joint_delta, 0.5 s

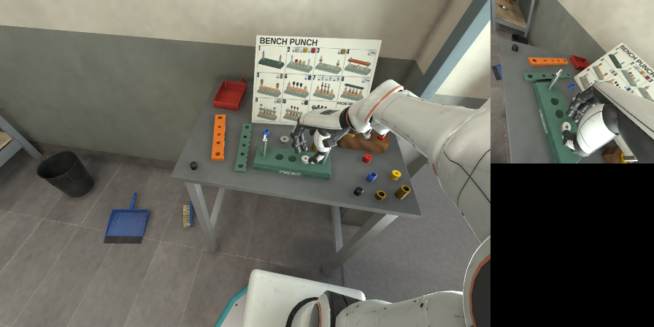R joints 5 -9 127 27 48 -83, 514 71 64, 0 0 -100, 77 64 0, 31, tips 22 41 175, 33 95 177, 9 92 177, -14 58 90, -30 56 82. Torso joints 376. Base. Camera 16 171 597, 62 12 -78, 19 -98 0

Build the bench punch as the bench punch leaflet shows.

R542466404392646537507t499495502i501501501m500503502r500500503l500500503 B500500500
